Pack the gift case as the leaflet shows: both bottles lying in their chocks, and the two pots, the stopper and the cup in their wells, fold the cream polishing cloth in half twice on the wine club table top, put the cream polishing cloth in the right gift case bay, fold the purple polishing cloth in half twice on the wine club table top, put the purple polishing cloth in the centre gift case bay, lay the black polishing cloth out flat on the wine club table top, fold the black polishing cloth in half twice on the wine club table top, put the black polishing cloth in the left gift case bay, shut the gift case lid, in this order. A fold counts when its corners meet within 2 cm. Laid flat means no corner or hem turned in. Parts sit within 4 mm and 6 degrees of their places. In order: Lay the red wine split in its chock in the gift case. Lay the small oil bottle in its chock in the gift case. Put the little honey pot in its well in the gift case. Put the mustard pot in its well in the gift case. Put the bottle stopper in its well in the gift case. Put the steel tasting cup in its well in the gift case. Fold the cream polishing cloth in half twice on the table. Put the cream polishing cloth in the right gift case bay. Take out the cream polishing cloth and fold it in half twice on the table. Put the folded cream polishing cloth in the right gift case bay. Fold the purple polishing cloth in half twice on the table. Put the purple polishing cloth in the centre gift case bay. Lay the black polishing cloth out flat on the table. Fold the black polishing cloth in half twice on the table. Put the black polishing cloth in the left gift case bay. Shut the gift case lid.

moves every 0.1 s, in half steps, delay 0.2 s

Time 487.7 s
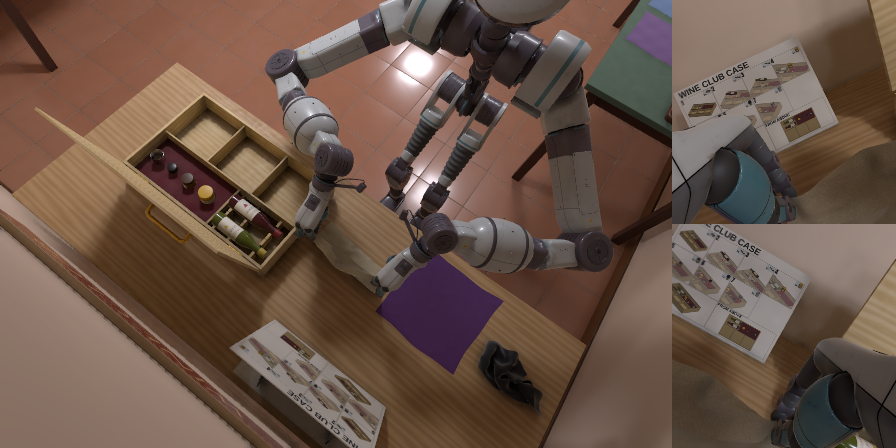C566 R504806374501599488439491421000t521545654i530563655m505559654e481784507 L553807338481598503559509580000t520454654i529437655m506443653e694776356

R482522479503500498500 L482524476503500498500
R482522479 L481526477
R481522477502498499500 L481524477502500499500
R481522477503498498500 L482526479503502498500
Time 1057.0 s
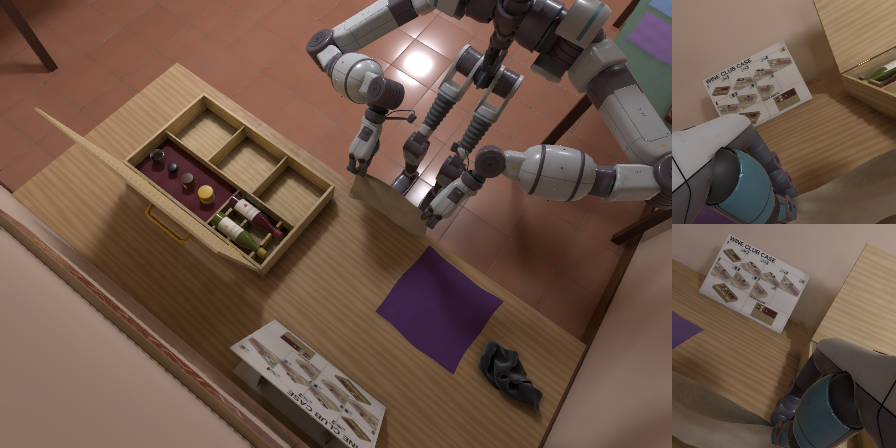C566 R543800428505599486439491421000t521546654i530561654m506560654e513801551 L594800390483599501559509580000t521454654i530437655m505440654e730726386

R502514503506498495500 L504516505506500495500e496494498
R499516498506500495500 L499514498505500496500
R495518496505500496500 L496518495505502496500
R494520492505498496500 L494520492506502495500
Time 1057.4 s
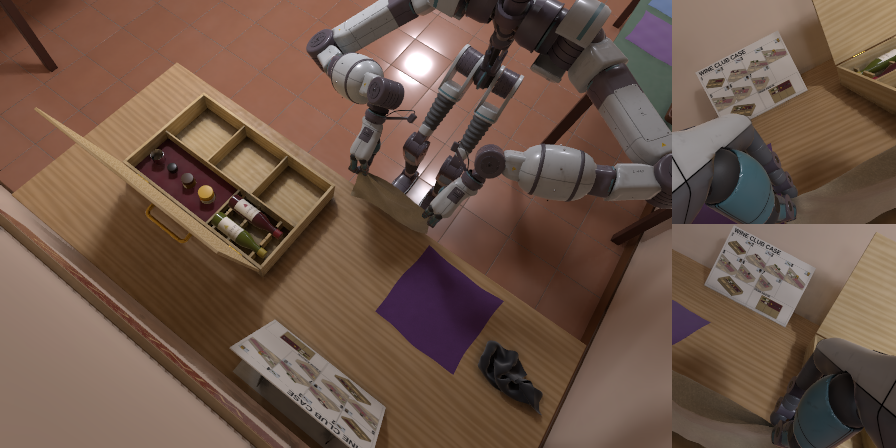C566 R544802430507599489440496420000t521546654i530561654m506560654e513801551 L595803392487599505559504580000t521454654i530437655m505440654e730725386

R492518489506498495500 L491518487506500495500
R488518484508500494500 L486518481508500494500
R482518478510500493500 L482518476507502493500
R479518471511498495500 L477520472509502491500
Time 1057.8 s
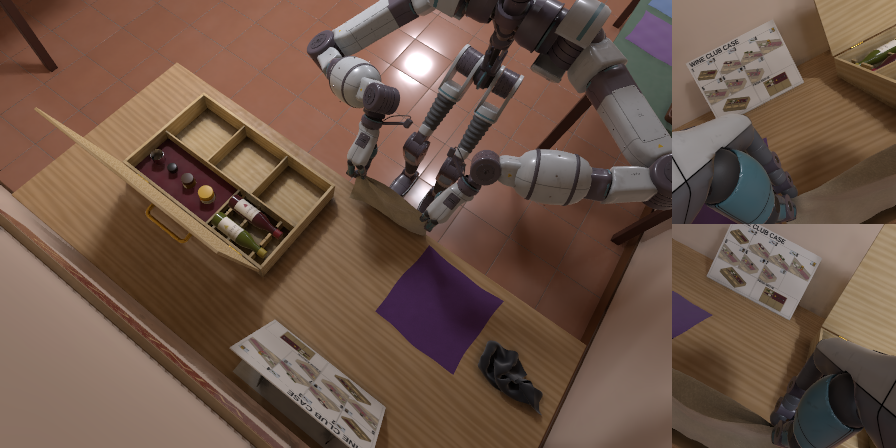C566 R543806428511599494440501420000t521546654i530561654m506560654e514802550 L594807390490599509560499580000t521454654i530437655m505440654e727726385

R478520469511498495500 L476520470510502493500e464492491
R478522469511498495500e497494468 L476520470510502493500
R479520471511498492500e498492470 L479518471510502490500
R477516472511500492500e499490468 L477516472510502490500
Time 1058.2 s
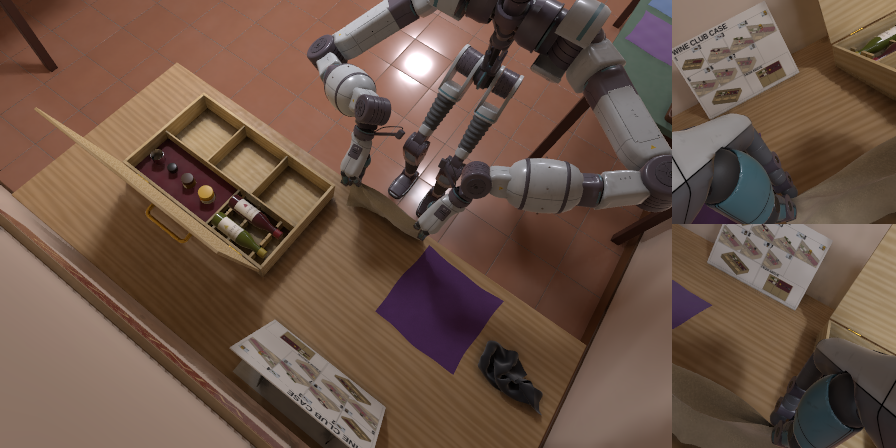C566 R539810423515599502441510420000t521546654i530561654m506560654e514801545 L590811385496599516561490579000t521454654i530437655m505440654e721725383

R479518474511500492500 L479518471510502490500
R480522475513498493500 L481522474512502489500
R483520473513498493500 L483522473512500489500
R483520473514498492500 L482522476510500490500
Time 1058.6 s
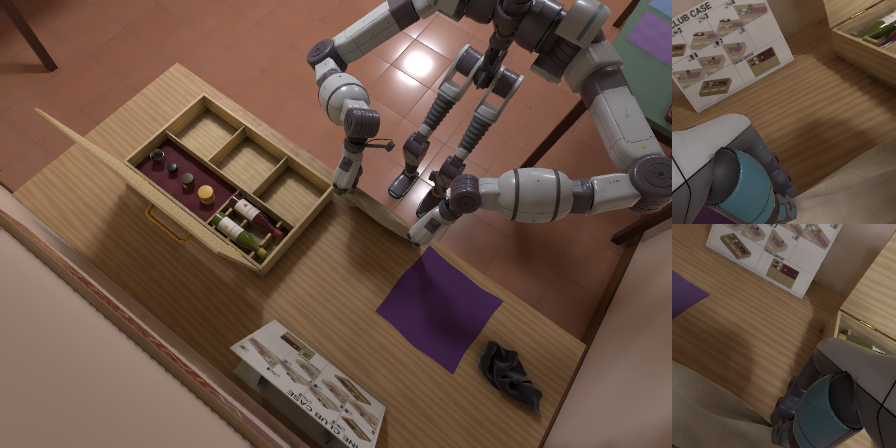C566 R535814418521597511443521421000t521546654i530561654m506560654e514800538 L586815379503597524561479577000t521454654i530437655m505440654e713725382

R482520476514500492500 L484522477510502490500
R482518476513500491500 L484520477512502489500
R481520477513498493500 L484518477512502489500
R482522476513498493500 L481520477512502489500
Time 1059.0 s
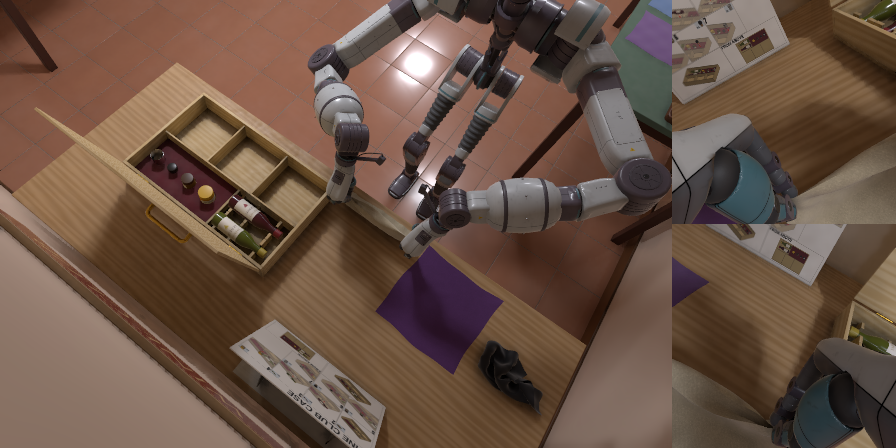C566 R532818413526594521445532423000t521546654i530560654m506560654e515798530 L582819375511594532560468574000t521454654i530437655m505440654e705726381

R482522476513498493500 L481522477510502490500e454508498
R482524476513500491500 L482522476510502490500e453508499
R482522476514500492500 L481520474510502490500e453512499
R482518476513498493500 L481520474512500489500e451518501
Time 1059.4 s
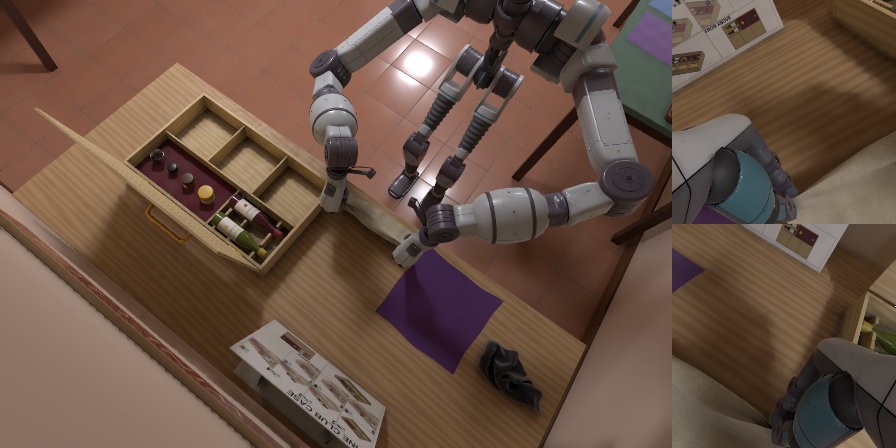C566 R528823408531590530449543426000t521546654i530559654m506560654e517796523 L579824371518590539558458570000t521454654i530437655m505440654e696729380

R484520474513498493500 L482522476512500489500e448520503
R481518474513500493500 L480518475510502490500e447518506
R481520474514500492500 L477518475510502490500e441520508
R482524476514498492500 L478522476512502489500e440524509
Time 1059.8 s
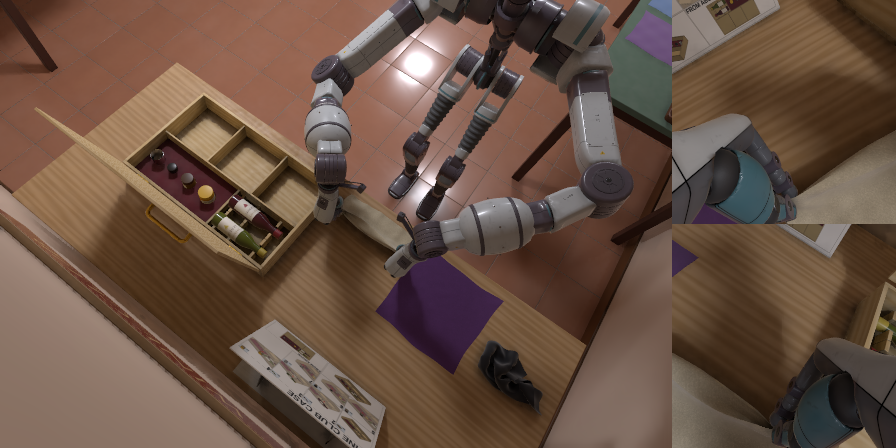C566 R525827404536585539452553430000t521546654i530559654m506560654e519794514 L576827366525584547555447565000t521454654i530437655m505440654e685732380

R481520474513498493500 L480520475512500489500
R480518472513500493500 L480518472510500490500
R479518474513500493500 L481520474510502490500
R481518474513500493500 L482520476510502490500
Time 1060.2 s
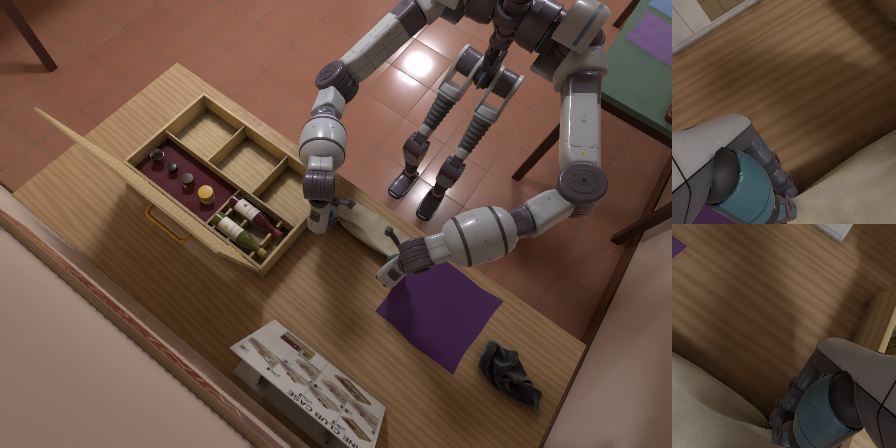C566 R521831399541578548456563436000t521546654i530559654m506560654e522789504 L571831361532578554551438560000t521454654i530437655m505440654e673737382

R480518475513498493500 L482520476511502487500
R481518477513498493500 L482520476511502487500
R484514482509500496500 L484516482509502491500
R492510489506500498500 L489512488
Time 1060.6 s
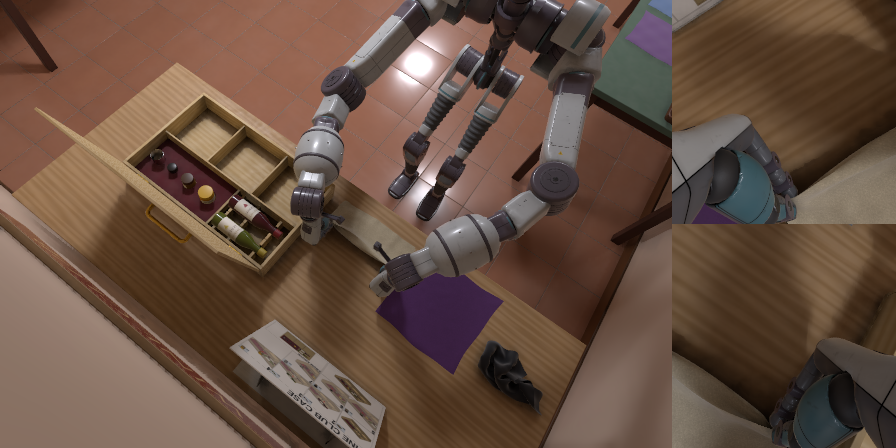C566 R517834394545570555460571442000t521546654i530558654m506560654e527782492 L568835356538570560546429553000t521454654i530437655m505440654e659743386

R496504495 L496504495500500497500
hold
hold
hold
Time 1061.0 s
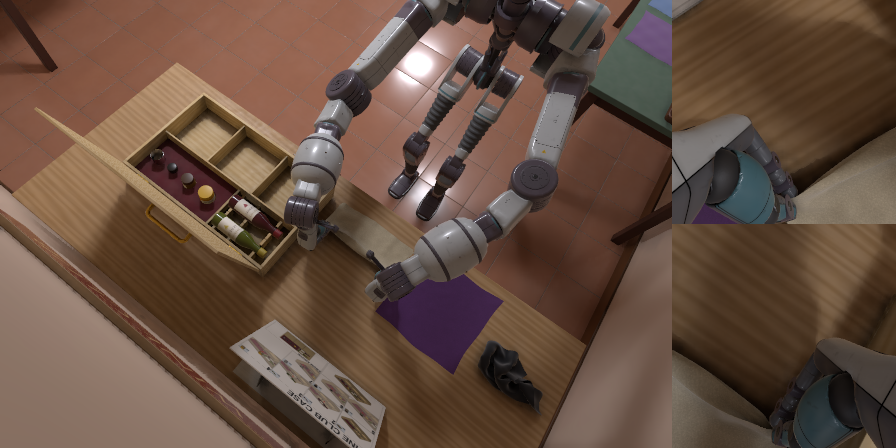C566 R516836392547567558462575445000t521546654i530558654m506560654e530777484 L566836354541567562544426551000t521454654i530437655m505440654e649747390

hold
R498496497 L498498497
R496492495t501511497i500498499m500499499 L496494495t501486496i499508497m501501499
R497490492t501504499i500509502m500506500 L495490494t501494498i500499500m500495500
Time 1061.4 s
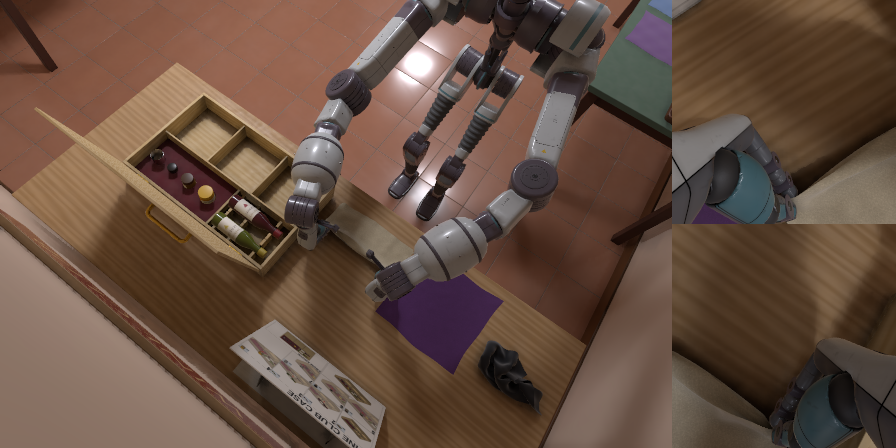C566 R516836392546567558462574445000t521546654i530558654m506560654e530778485 L566837354541567562544426551000t521454654i530437655m505440654e649747390

R497492492t501504500i500511503 L494488492502500499500t501495499i500499499m500496500
R496492491t501499500i500507500m500509501 L494490492t501499499i500496499m500493500
R493490490t500494500i500512501m500510501 L493492490t501504499i500493498m500490500
R491490487t500490500i500508498m500511501 L489492488t501509499i500489498m500487500
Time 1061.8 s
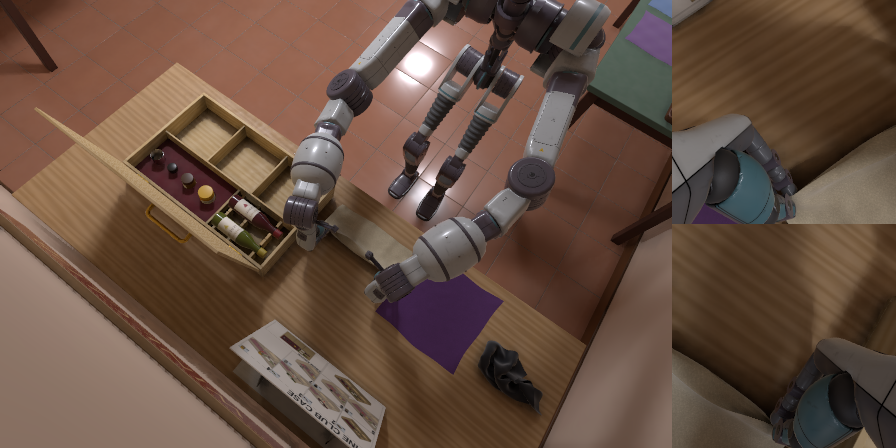C566 R515834390546567558462574445000t521549653i530563655m506565654e531776483 L565834352541567562544426551000t521452654i530434655m506436654e647747391

R491488484t500489500i500515500m500511500 L487488485t500512499i500487499m500489500
R487486482t500489500i500513500m500510500 L487484485t500512500i500489501m500490500
R487480482500500500500 L487478485t500509500i500493501m500493500
R487466482 L489466485
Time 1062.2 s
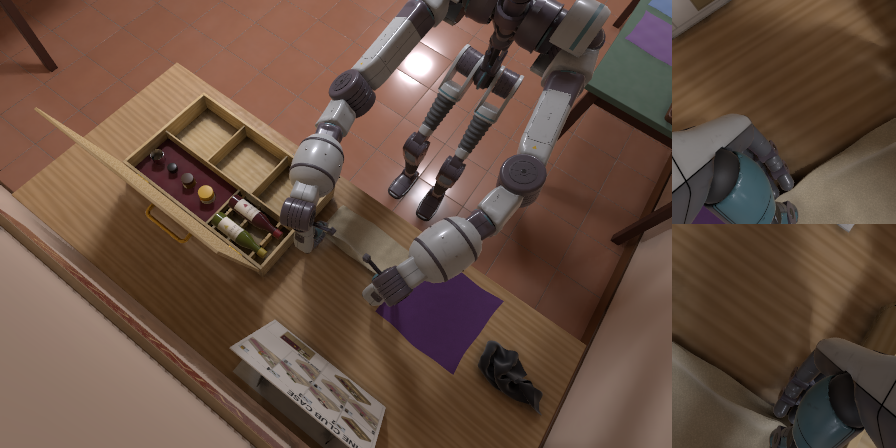C566 R513832388547567558462574445018t521538653i530575654m506578655e532772479 L563832350541566562544426550018t521461653i530422653m506423654e642747393

R491458487 L492456489
R495450494 L497452492
R499454498 L499454498e507468493
R498470501 L500472500
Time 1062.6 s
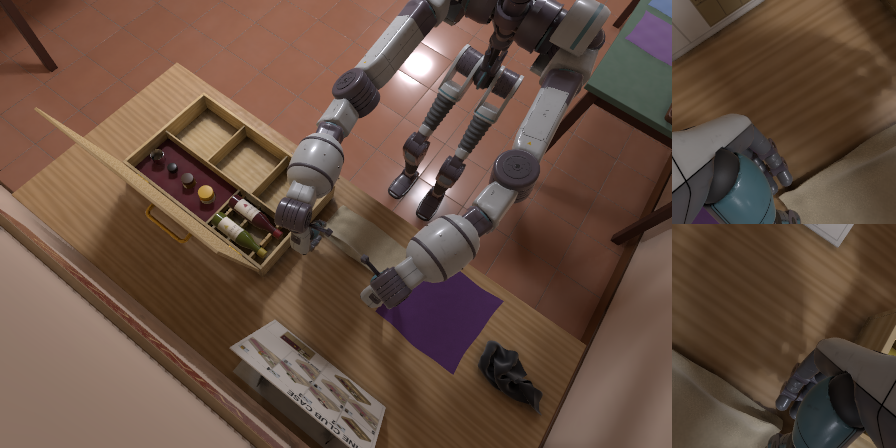C566 R511825384547567558462574445030t521533653i530583655m506583655e535764474 L561825347541567562544426551030t522467653i530417654m506417654e637745396

hold
hold
R500502500 L500500497
hold
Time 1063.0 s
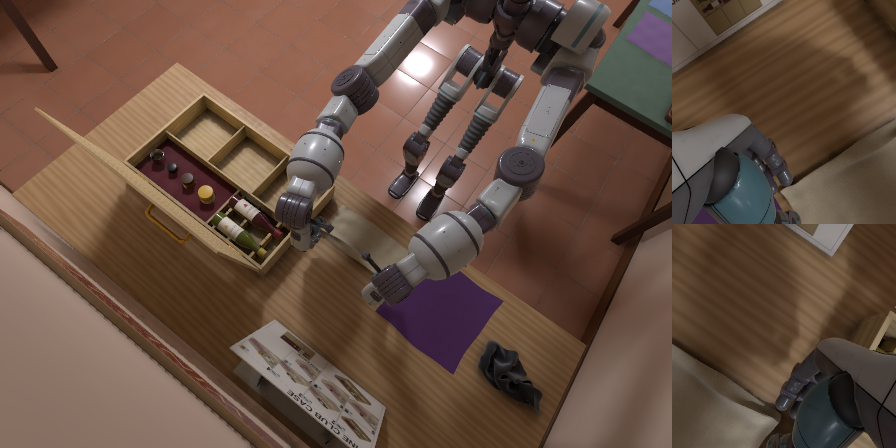C566 R510820385546567558462574445030t521533653i530583655m506583655e533762474 L561820347541567562544426551030t522467653i530417654m506417654e637741395

hold
hold
hold
R506498501496494501500 L497500502498506504500
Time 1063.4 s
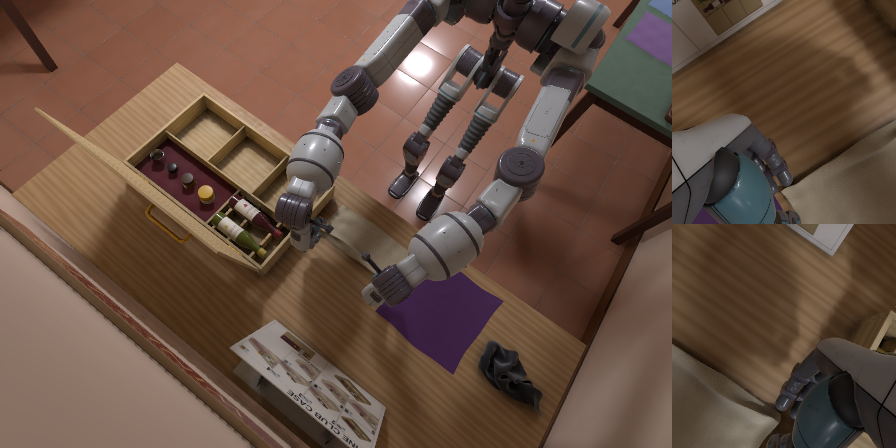C566 R511820385546567558462574445030t521533653i530583655m506583655e533763474 L561820347541567562544426551030t522467653i530417654m506417654e638741395

R514496505492488503500t500499500i500501500m500501500 L495498506496514508500t500502500i500498500m500498500
R521492512488482504500t500498500i500502500m500502500 L495494511494520512500
R527488517486478505500i500502500 L493492515492524513500
R528490519484476504500e469538552 L492492513491526514500
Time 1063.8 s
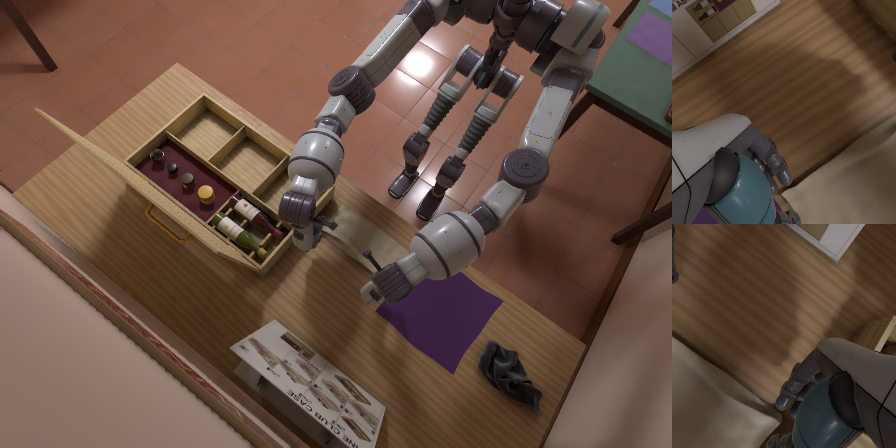C566 R512819385542570558464572440031t521533653i530583655m506584655e531765477 L561820347543569558549428549032t521468653i530416654m506416654e640740393

R530490518484474504500t500499500i500501500m500501500e471532548 L491494514491526514500t500503500i500497500m500497500
R527492517485476503500t500497500i500503500m500503500 L492494513493524515500
R529494516485476503500 L495498514493526515500
R529492516484476504500 L494494512492526516500
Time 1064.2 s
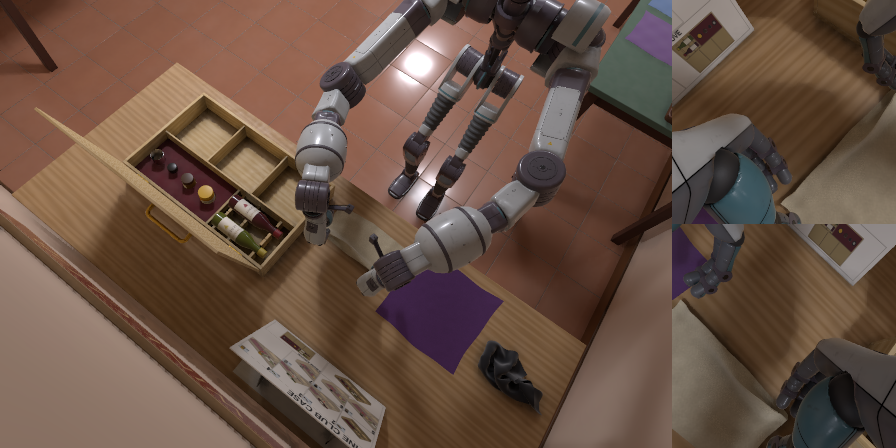C566 R517817389528578556473562427034t521531653i530585655m506585655e525774488 L559819350545577545565437543036t521470653i530414654m506414654e648737390

R530492518484476504500 L494494512491526514500t500503500i500498500m500497500e531486488
R528494519485476503500t500497500i500503500m500503500 L492494513492524513500i500498500e527486490
R528492519485476503500 L493494515492524513500
R528494519485476503500i500502500 L494496512493526515500
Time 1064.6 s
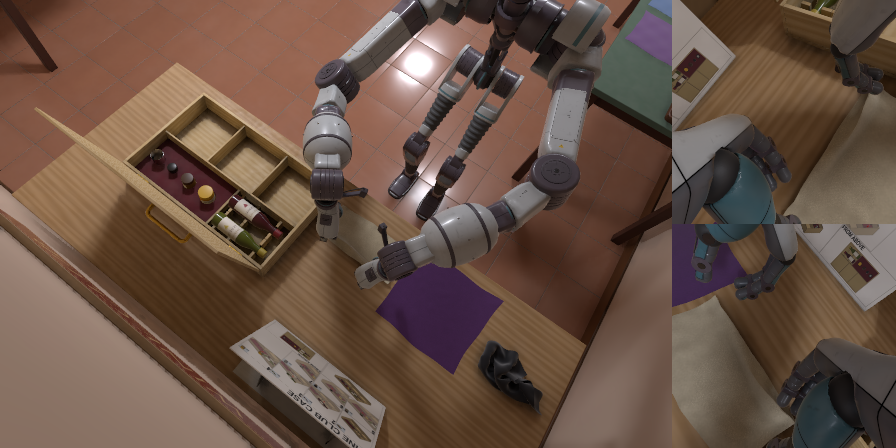C566 R523816392516585550484552416039t521529653i530588655m506588655e521780496 L558818351545584532578446533041t521473653i530411654m506411654e655735387

R530492518484476504500 L495494511493526515500t500502500i500497500m500498500
R528494519484476504500t501497500i500502500m500502500 L497496512493526515500t500503500
R529496516485476503500 L494498516491526514500m500498500
R528498512487474502500i500502500 L493500517493526515500
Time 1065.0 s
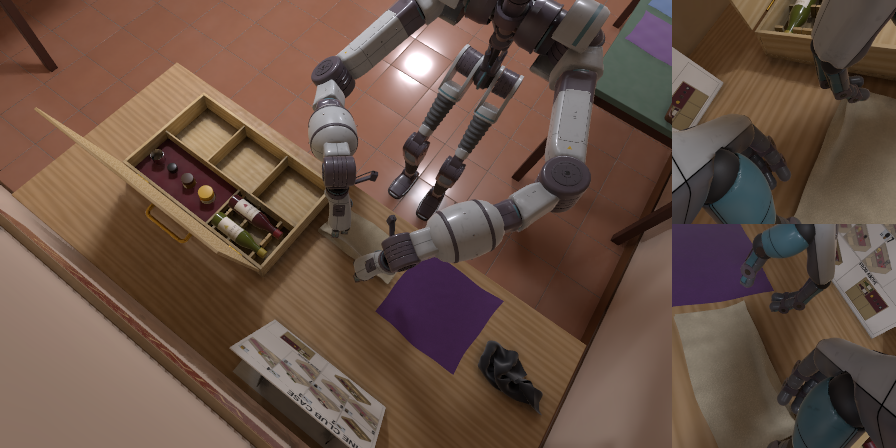C566 R528815395504591541498541409044t521526653i530590655m506591655e519785504 L556818353541589519587456521046t521475653i530409654m505409654e660734385

R529504506487474499500t500499500 L491504519498526514500t500502500i500498500m500498500
R530512503489474495500t500497500i500503500m500503500 L490510517501526514500m500498500e513514498
R527514500488474494500 L488512518502528513500
R529516499490474493500t500498500i500502500 L489514523502528513500
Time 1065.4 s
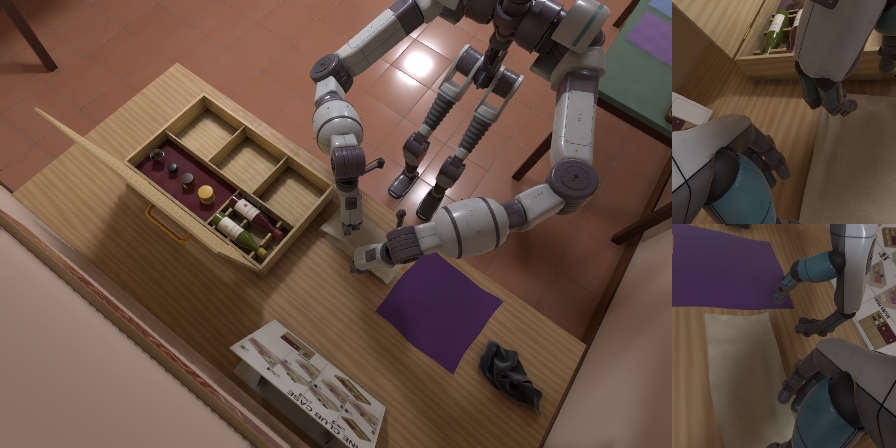C566 R534815397496595532514532406048t522524653i530592655m506592655e517788510 L554818357534594508594466505050t521477653i530407654m505407654e666736383

R529518499490474493500t500499500 L490516524502528513500t500502500i500498500m500498500
R530514498490474493500t500498500i500502500m500502500 L489512523503528515500t500503500
R530516498488474494500 L489512523503528515500
R528516497489472495500 L490512520502528513500
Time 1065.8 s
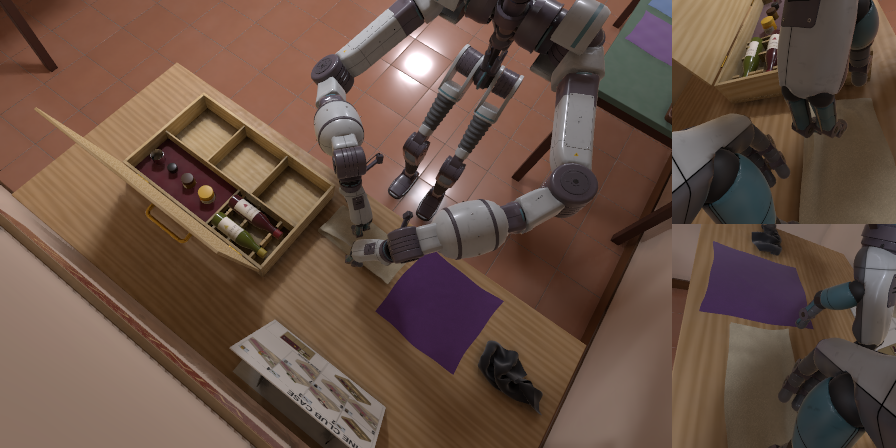C566 R540818397495597523533524409053t521521653i530595655m506595655e518792513 L552821361526597503596475485053t521478653i530405654m505405654e668740383

R528516497489472495500t500499500 L488512521502528513500t501502500i500498500m500498500
R528516497490474493500t500498500i500502500m500502500 L488512521504528512500t501502501i499497500e498520504
R529518499490474493500 L489514523504528512500
R528516497490474493500t500498500 L488512521502528513500
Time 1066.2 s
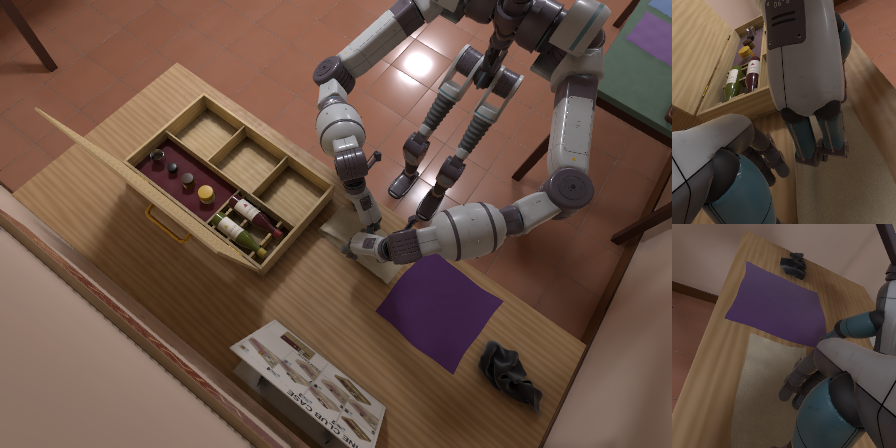C566 R546821396494599515551515416057t521520653i530597655m506597655e520795514 L549823365516599500593485466058t521481653i530403654m505403654e669746384

R528516497488474494500 L489512523502528513500t500501500i500499500m500498500
R528518497490474493500t500497500i500503500m500502500 L489514523502528513500t500502500i500498500m500497500
R525518497491474494500 L488516518502528513500
R521520495492478496500 L488518518503522510500t500502500
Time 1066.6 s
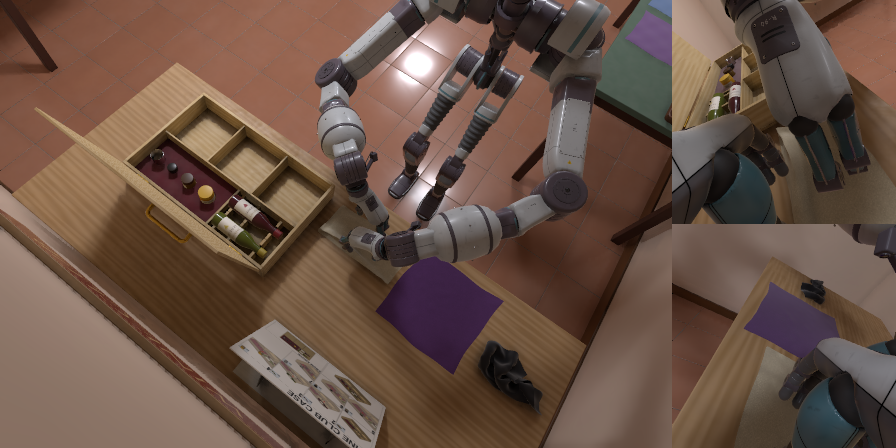C566 R552825395497600506567506426060t521518653i530598655m506599655e522799515 L546826370507600499585494447061t521483653i529401654m505401654e668751385

R519524496495486496500 L492522516502514506500
R516526496 L493526515
R513526493499498498500 L494526512e494508505
R508520494 L495520511500500500500
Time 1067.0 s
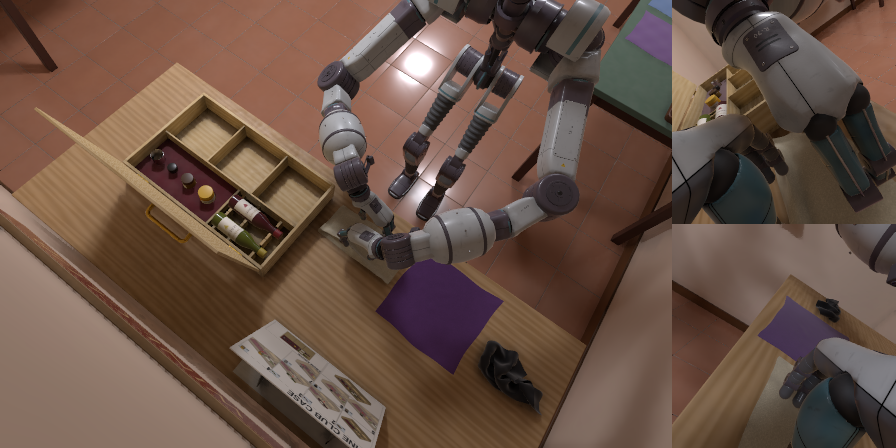C566 R557829394500600501576501435065t521516653i530601655m506600655e524801515 L544830373500600500577500436065t521484653i529400654m505399654e666757386

R505514496 L496514508
hold
L498502501
R500500500
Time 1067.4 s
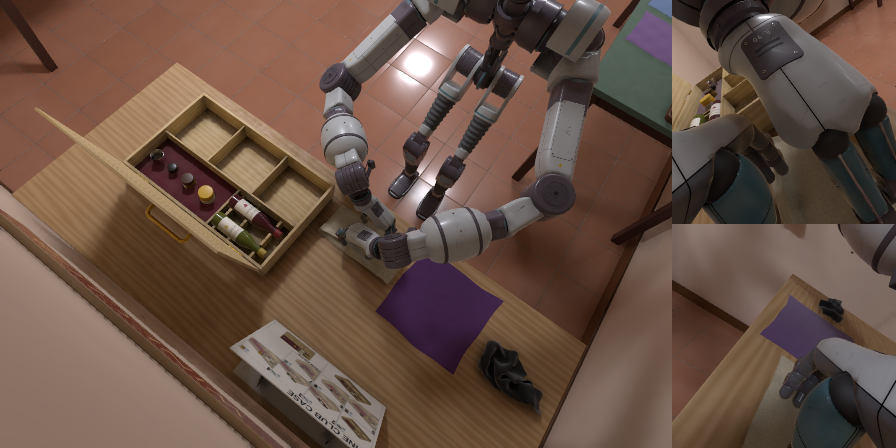C566 R558833393500600501577500436065t521516653i530601655m506600655e526803515 L543833375500600500577500436065t521485653i529400654m505399654e665758387

hold
R500502500 L500502500
R500512500 L500512500
R498524501 L499524498
R498532501 L499532498
R499530498 L499528498
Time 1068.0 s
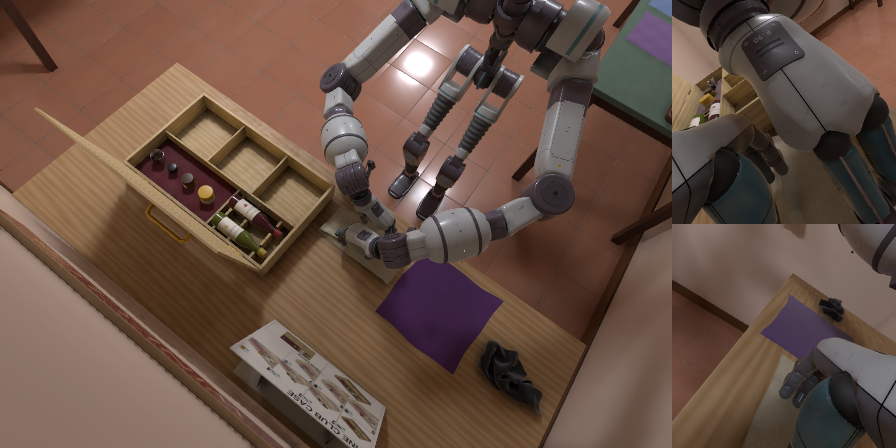C566 R558834393500600500577500436065t521516653i530601655m506600655e526803515 L543834375500600500577500436065t521485653i529400654m505399654e665759387

R500522500 L500520500
R500514500 L502512499
R500510500m500501500 L502508499
R500508500501500502500 Lm501500500
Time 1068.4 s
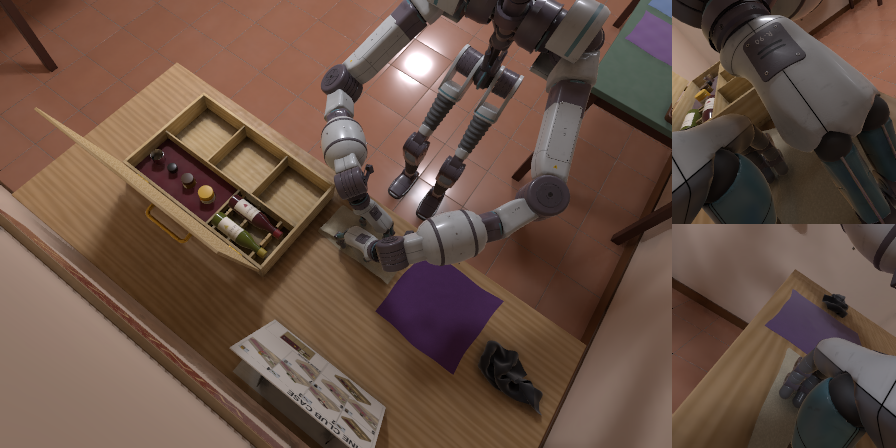C566 R558840393500600500577500436065t521516653i530601655m506600655e528805516 L543840375500600500577500436065t521485653i529400654m505399654e664762389

hold
Li501499501
Rt501500500 L502508499
Lm500500501
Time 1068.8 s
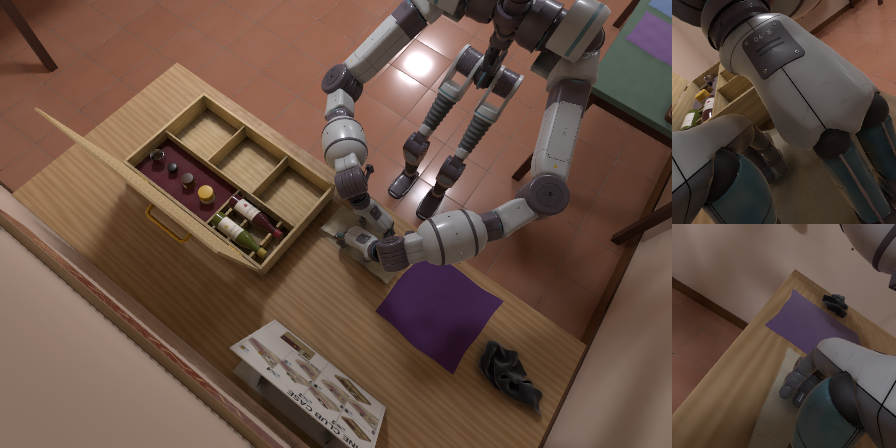C566 R558840393500600500577500436065t521515653i530601654m506600654e528805516 L543840375500600500577500436065t521485653i529400654m506399654e664763389

Rm500501500
R500506500
L500508500i500499500
Rm500501500
hold
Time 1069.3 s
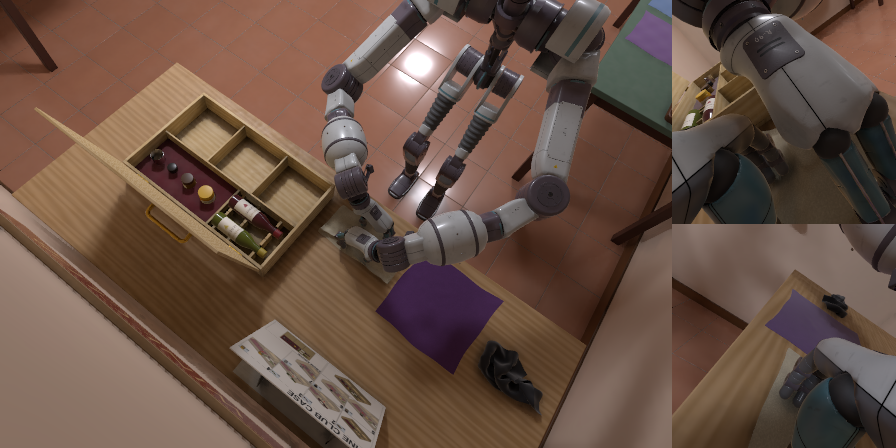C566 R558840393500600500577500436065t521515653i530601654m506601654e528805516 L543840375499600500577501436065t521485653i530400655m506400655e664763389

hold
Lt501500500
R497506500500500500500 L502506499500500500500i500499499m500499500
Rt501500500 Li500498499
R500508500t501500501
R500508500t501500501 L500508500i500500501
Li500501501
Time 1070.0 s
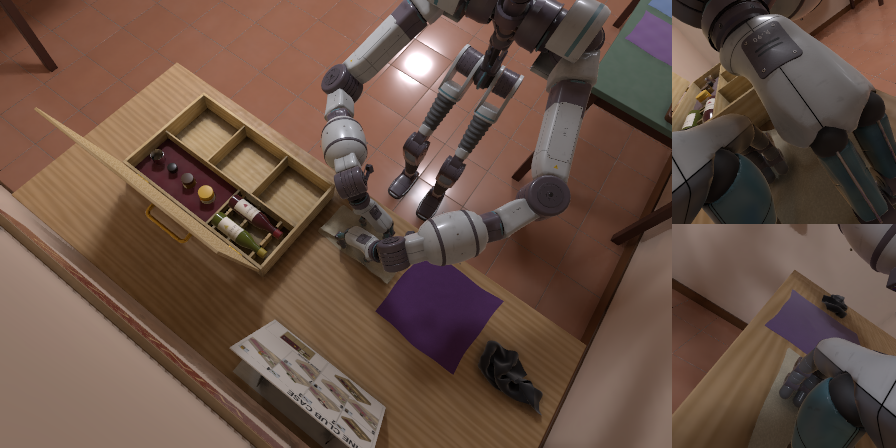C566 R558840393500600500577500436065t521515653i530601655m506601654e528805516 L543840375499600500577501436066t521485653i530399654m506399654e664763389

Rm500499500
Ri499500500 Li500501500
R500506500
hold
hold
R497508500t501500500i500500501
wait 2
Rt501500499i501500500
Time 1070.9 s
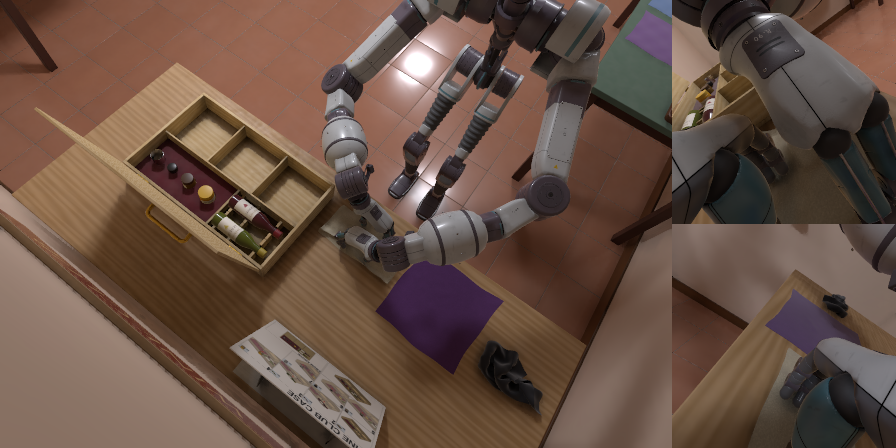C566 R558840393500600500577500436065t521515654i529601655m506600654e528805516 L543840375499600500577501436066t521485653i530399655m506399654e664763389

Rt500503499i501497499m500497500 Lt501496500i500504500m500503500
Rt500505499i500495499m500495500 Lt500495500i500505500m500505500
R500506500t500505500
R500506500i500495500m500495500 Lt500495500i500505500m500505500
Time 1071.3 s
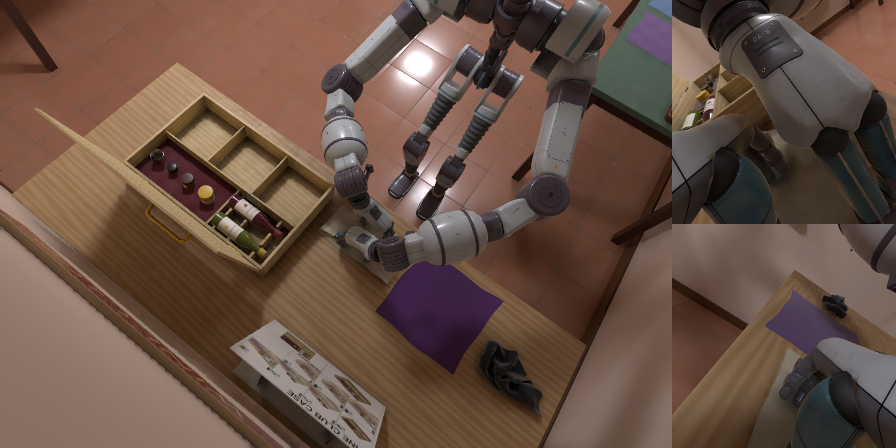C566 R558840393500600500577499436064t522516653i530600655m506600654e528805516 L543840375499600500577501436065t521485653i530399655m506400654e664763389

Rt500504500i500495500m500495500 L500508497499500498500i500505500m500505500
R499508498t500504500m500495500 Lt500496500i500505500m500505500
Rt500504500i500496500m500495500 Lt500496500i500506500m500505500
Rt500504500i500496500m500495500 L502508499t500496500i500506500m500505500
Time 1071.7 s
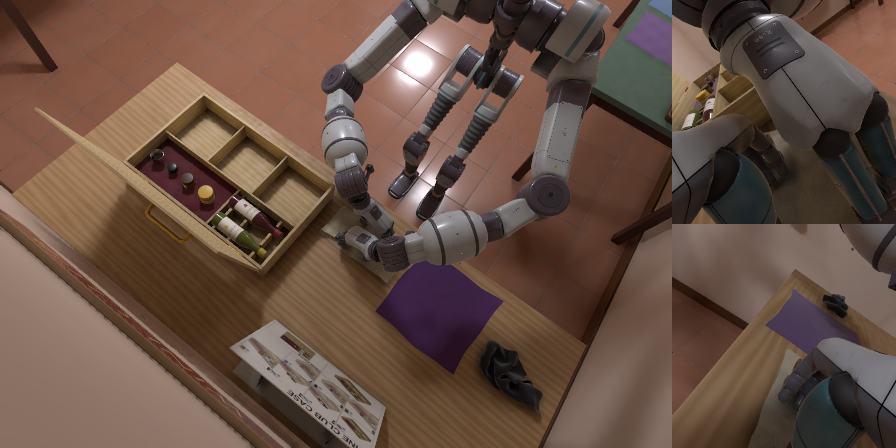C566 R558840393500600500577500436055t521519653i530594654m506594654e528805516 L543840375499600500577500436056t521481653i530404655m506406654e664763389

Rt500505500i500496500m500495500 Lt500496500i500506500m500505500
Ri500496500m500496500 L500508497498500497500t500496500i500506500m500505500
Rt500505500i500496500m500496500 Lt500496500i500506500m500505500
Rt500505500i500496500m500496500 Lt500495500i500506500m500505500
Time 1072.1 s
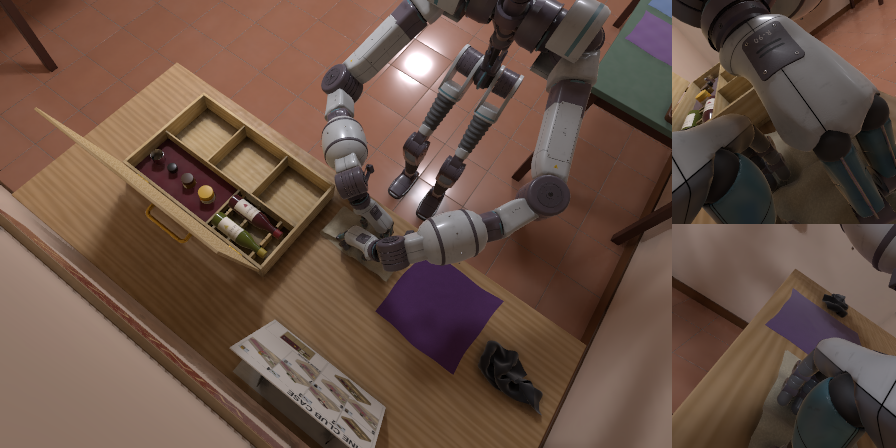C566 R558840393500600500577500436047t521521653i530589654m506588654e528805516 L543840375499600500577500436046t521477653i530409655m506412654e664763389

Rt500505500i500496500m500496500 Lt500495500i500507500m500505500
Rt500505500i500496500m500496500 L503510498t500495500i500507500m500505500
Rt501505500i500496500m500496500 Lt500495500i500507500m500505500
Rt501506500i500496500m500496500 Lt500495500i500507500m500505500
